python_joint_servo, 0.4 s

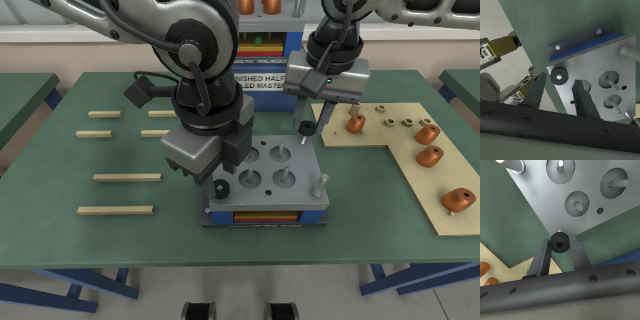R joints 103 37 -98 107 -80 87 -96, 417 -125 138, 0 0 -100, 26 97 0, 30. L joints 129 16 -116 123 -63 61 148, 299 32 140, 0 0 -100, 84 -54 0, 43. Torso joints 381. Base. Head 0 52. Camera 115 0 419, 62 0 -79, 0 -100 0
right.servo_j([1.793, 0.646, -1.709, 1.863, -1.403, 1.520, -1.677])
right.gripper.move(0.030)
left.servo_j([2.243, 0.284, -2.033, 2.142, -1.099, 1.062, 2.580])
left.gripper.move(0.043)
torso.move(0.381)
base.move(0.000, 0.000, 0.000)
head.move(0.001, 0.907)

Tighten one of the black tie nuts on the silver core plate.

right.servo_j([1.783, 0.648, -1.714, 1.866, -1.415, 1.511, -1.675])
right.gripper.move(0.020)
left.servo_j([2.211, 0.262, -2.073, 2.156, -1.157, 1.014, 2.613])
head.move(0.000, 0.906)
